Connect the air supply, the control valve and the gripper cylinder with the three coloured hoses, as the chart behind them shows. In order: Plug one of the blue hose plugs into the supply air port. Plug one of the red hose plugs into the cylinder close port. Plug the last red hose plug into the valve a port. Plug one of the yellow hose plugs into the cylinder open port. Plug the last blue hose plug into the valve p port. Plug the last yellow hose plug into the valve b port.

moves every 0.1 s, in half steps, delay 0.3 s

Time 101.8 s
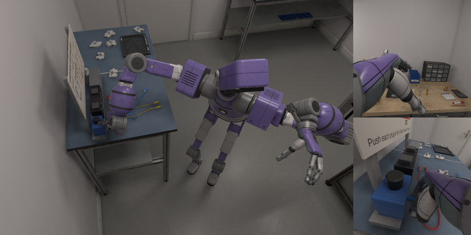C554 R415778430460591495489500599000t514537606i519556608m507545563r490543556e460690460 L603678327446561442459541582096t515512623i521394624m504394625r487393622e679704380

Rt505521486i505480485
Rt505523483i505478482
Rm500500501
Rt504518488i504482488
Rt501506497i501493497m500499500
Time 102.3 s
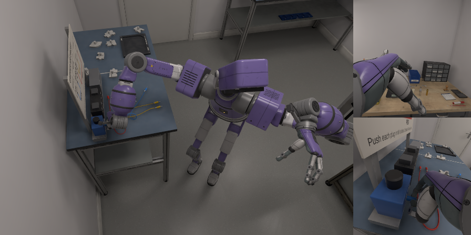C554 R415778430460592494487501599000t515537606i518556608m507546562r490543556e460690461 L603678327446561442459541582096t515512623i521394624m504394625r487393622e680704380

Rt500499500i500501500m500500499
Rt500498500
Rt500498500i500502500
Rt500498499i500502499
Rt500495500i499506499m500499502r500499502
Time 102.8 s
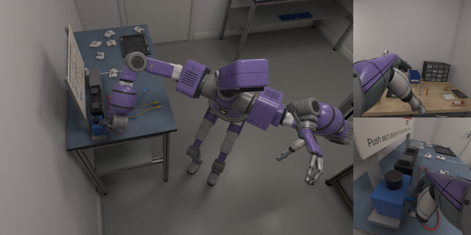C554 R415777430460592494487500599001t515535607i518557609m507545562r490543556e460689461 L603678327446561442459541582096t515512623i521394624m504394625r487393622e680704380

Rt501492500i499510499m500499506r500499505
Ri499508499m500500507r500499505
Rt502497500m500501507r500499505
Ri500501500m499500506r500499505
Ri500499500r500499505
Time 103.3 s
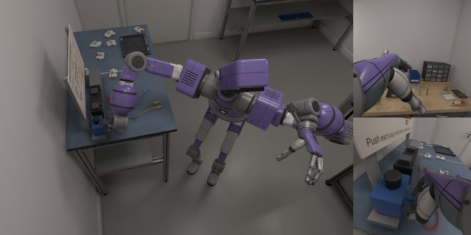C554 R416778430460592494487500599011t516528606i518565608m507544565r490542559e460689461 L603678327446561442459541582096t515512623i521394624m504394625r487393622e680704380

R504498502m500499504
R521482505500502500500i500499500m500499502
R537464513500504500500
R544458537500516500500
R539464565500528500500
